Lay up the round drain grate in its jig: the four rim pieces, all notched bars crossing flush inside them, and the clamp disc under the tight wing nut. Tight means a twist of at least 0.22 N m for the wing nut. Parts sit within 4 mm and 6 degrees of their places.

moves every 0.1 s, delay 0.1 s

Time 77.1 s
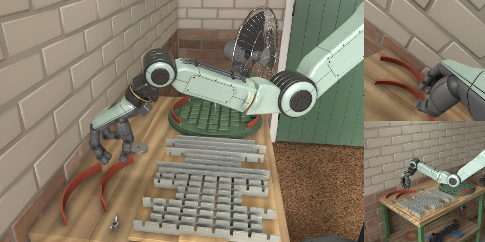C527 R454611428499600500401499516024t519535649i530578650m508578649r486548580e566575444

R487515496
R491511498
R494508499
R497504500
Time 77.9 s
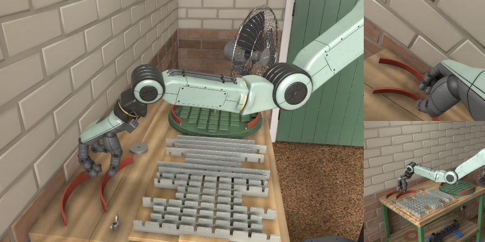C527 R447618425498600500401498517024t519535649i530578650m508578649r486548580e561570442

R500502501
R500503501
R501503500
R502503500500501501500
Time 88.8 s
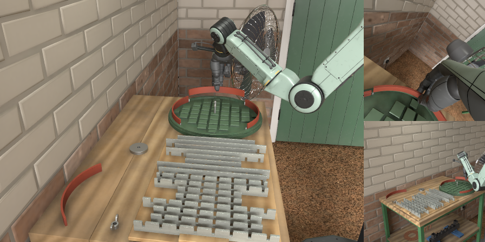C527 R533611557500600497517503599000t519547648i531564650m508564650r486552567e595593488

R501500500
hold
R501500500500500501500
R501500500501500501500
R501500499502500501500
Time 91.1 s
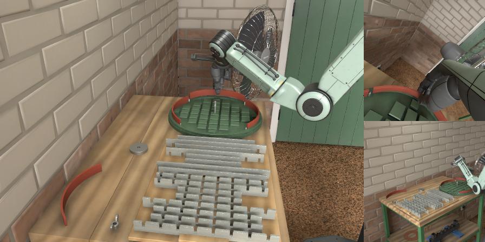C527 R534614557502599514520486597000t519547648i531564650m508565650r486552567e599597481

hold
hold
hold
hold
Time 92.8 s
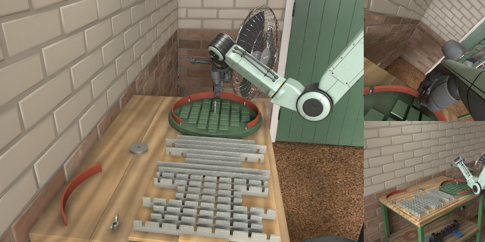C527 R534617557503599513521487597000t519547648i531564650m508565650r486552567e599597481

R501501500
R501502501
hold
R501501500
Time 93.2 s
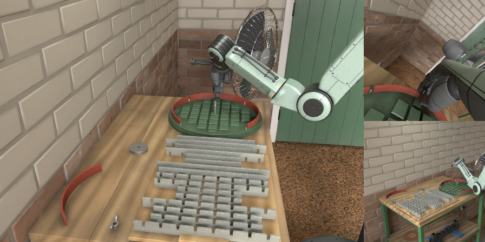C527 R534618557503599513521487597000t519547648i531564650m508565650r486552567e599597481

R501501500
hold
R501501501
hold
R500502501
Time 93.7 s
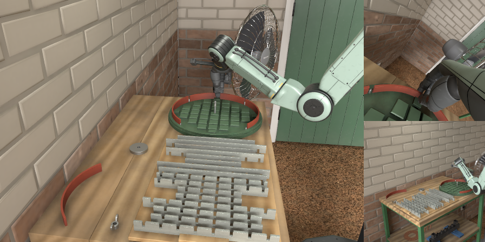C527 R534619557503599513521487597000t519547648i531564650m508565650r486552567e599597481

hold
R500499500
R500500499
hold
hold
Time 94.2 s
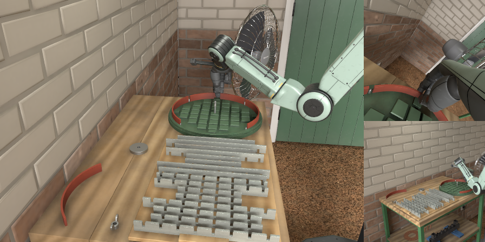C527 R534619557503599513521487597000t519547648i531564650m508565650r486552567e599597481

R500500500
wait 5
R500501501
hold
hold
R500499500
hold
hold
hold
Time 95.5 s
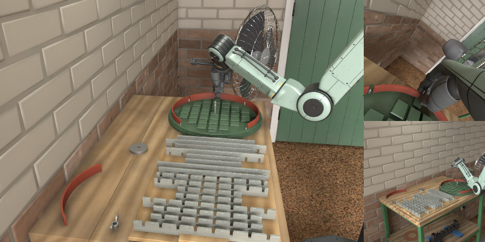C527 R534618557503599513521487597000t519547648i531564650m508565650r486552567e599597481

R500500500t501515494i498492497
Rt501507498i499496499m500497499
Rt501500500i500501500m500501500
Rt500499500
hold
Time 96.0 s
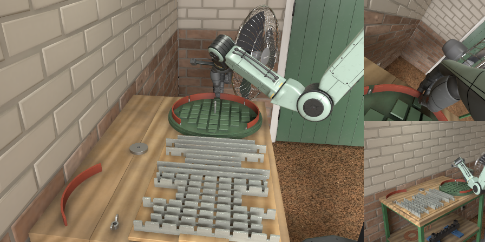C527 R534618557503599513521487597000t519546648i531565650m508566650r486552567e599597481

Rt500499500i500501500m500501500
Rt500498500i500502500m500502500
Rt500493500i500507499m500506499r500499502
Rt500491500r500498506
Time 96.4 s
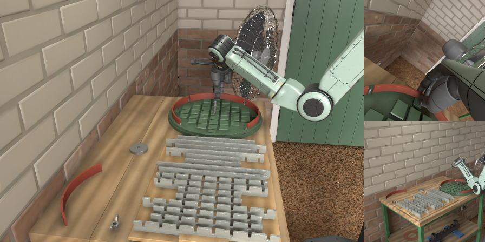C527 R534618557503599513521487597004t519545648i531568650m508568650r486552567e599597481

Rt500491501i500505500m500504500r500499506
Rt500493501r500499507
Rt500494501r500499506
Rr500498505
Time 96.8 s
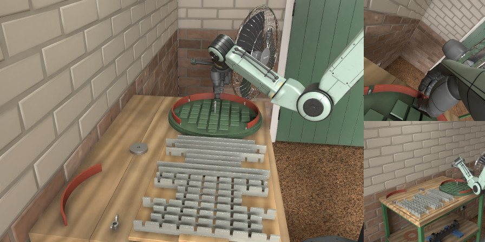C527 R534618557503599513521487597017t519537648i531574650m508573650r487550576e599597481

hold
Rt501497501
Rt501496501r500500501
R500501500t500499501
R500499500t500501500i500501500m500502500
R500495499t500502500m500501500
R500490499t500501500i500502500m500502500
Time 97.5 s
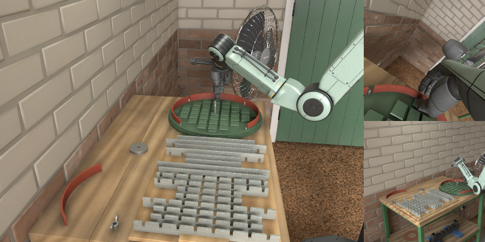C527 R534618557503599513520487597019t519536649i531574650m508574650r486548580e599597481

R499486499
R498484498500499500500t500499500
R497484496500497500500t500499500i500501500m500501500
R496486494499496500500
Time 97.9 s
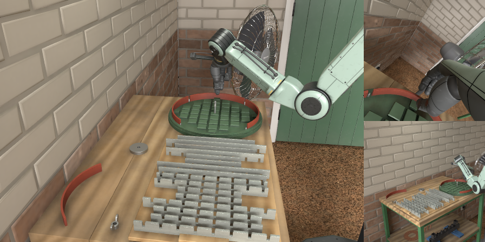C527 R534612557503599513520487597020t519537649i531576650m508576650r486548580e598596482

R496490494499496500500t500499500i500501500m500501500
R498493495500497501500
R499496496500497501500t500499500i500501500m500501500
R499498498t500499500
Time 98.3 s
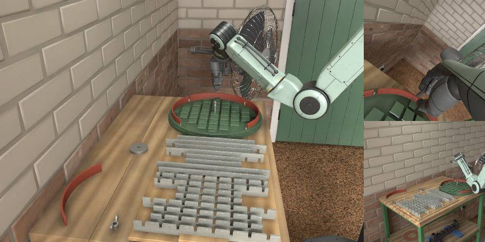C527 R532608554502599513515487598022t519536649i531577650m508577650r486548580e597596482

R499498500500499500500
R499499500
hold
hold
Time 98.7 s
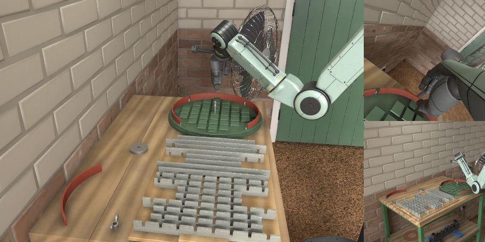C527 R532607554501599513512487598024t519535649i531577650m508577650r486548580e597596482

hold
Rt509504500i501509501m500503501
Rt539520495i502531501m500514504r500499512
Rt557542479i503568486m500552504r498515545
Rt549559460i502576470m499585485r493569561
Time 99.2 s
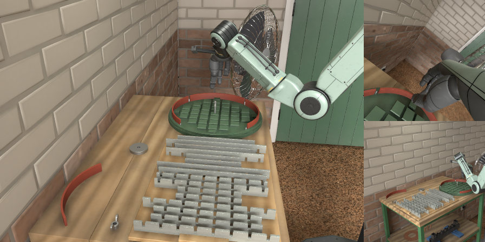C527 R532607554501599512513487598027t535541649i532591651m508583652r487548583e597596482

Rt515565449i501554469m498577473r492616525
Rt490548460i500524480m498543475r493598492
Rt491521481i500508491r498548479
Rt494505497i497496504m499500500r500508495
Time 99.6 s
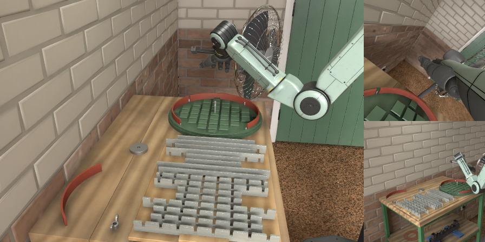C527 R531607554501599513512487598035t576619592i534669619m506676630r478661628e597596481

Rt498488510i491467526m499471517r499486509
Rt489472516i488428535m499409514r503432517
Rt476457512i492410523m502386470r505394483
Rt462450497i498429505m503419446r505410445
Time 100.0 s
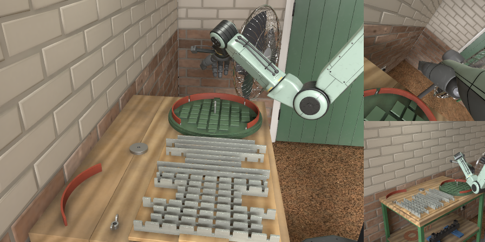C527 R531607554502599513511487599000t566600605i523616651m505606649r483615643e597596482

Rt469461493i502462496m503472455r502459446
Rt481477495i501488498m501495483r502493470
Rt493494494m500499493r500500490
Rt496497496i500495499m500500495
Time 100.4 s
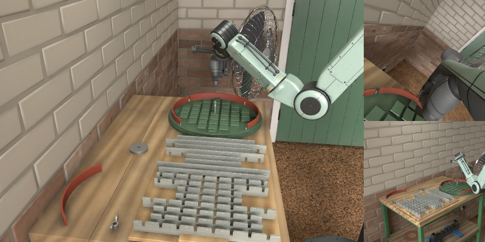C527 R532607554501599513512487598000t531556600i523563651m508552594r486548585e597596482

R497498497500499500500i500494498
R494495492500498500500
R489491486501497500500
R484490482501495500500i500501500
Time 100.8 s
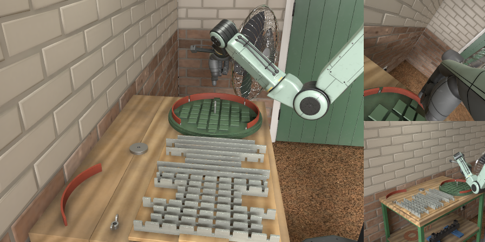C527 R530605552501599513510487599000t527553597i523557649m508552590r486549580e596596481

R479489475501493500500
R476487469502491500500i500502501
R476489464503488500500
R476493461503487500500
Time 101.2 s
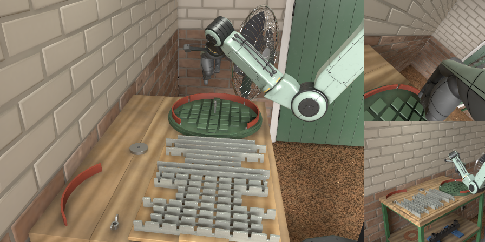C527 R520600540499599516498484599000t527552597i523557649m508552590r486549580e593595477

R477496459503486500500i499500500
R477497459503485501500
R477498460503485501500
R477498460503485501500
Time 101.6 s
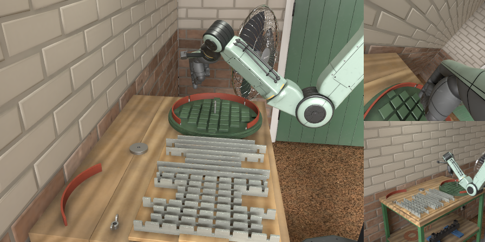C527 R510598522495598521477479595000t527553596i523558649m508552590r486549580e592596469

R477498461503484502500
R477499461503484502500
R478500461502484502500
R478500461502484502500
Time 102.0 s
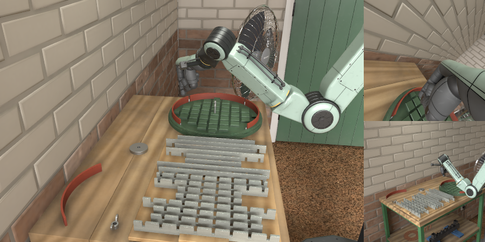C527 R499598505488596524456473586000t527553596i523558649m508552590r486549580e593597463

R478500461503484503500
R477500462503484503500
R477499463502485503500
R476497462502485503500
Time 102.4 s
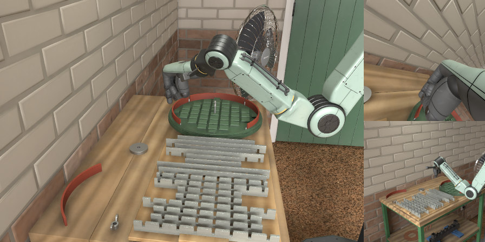C527 R488597488479595524438468571000t527553596i523558649m508552590r486549580e594598458

R475498461502484503500
R474501460502485504500
R474502461501486504500
R474502462501486504500
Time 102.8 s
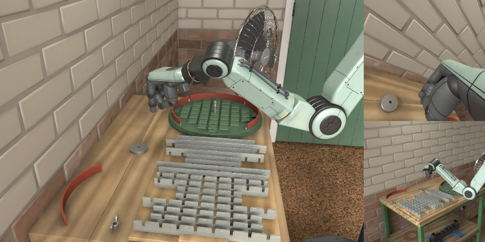C527 R476597470470593522425463554000t527553596i523558649m508552590r486549580e593597454

R475503463501486504500
R477504463501486504500
R476504464501486505500
R475505465501487505500
